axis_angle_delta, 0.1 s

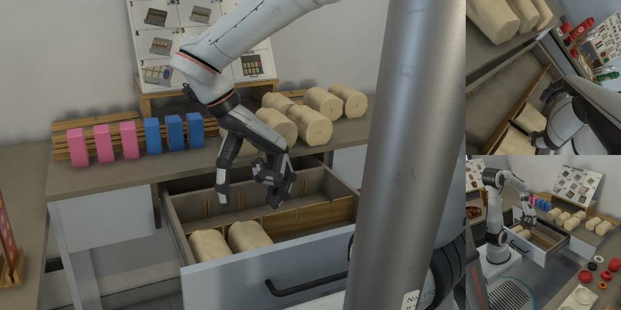R 397 80 149, -26 20 -95, 0 -98 -20, 83, tips 21 14 176, 34 119 178, 9 119 178, -14 58 94, -30 56 84. Base. Camera -231 335 583, 85 -30 -44, -34 -94 -1

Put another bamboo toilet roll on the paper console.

position: -0.8 -0.1 -2.3; rotation: 0.98 0.03 -0.18 0.4; gripper: 8.3; thumb: 0.0 0.0 0.0; index: 0.0 0.0 0.0; middle: 0.0 0.0 0.0; ring: 0.0 0.0 0.0; little: 0.0 0.0 -0.1
base: 0.0 0.0 0.0
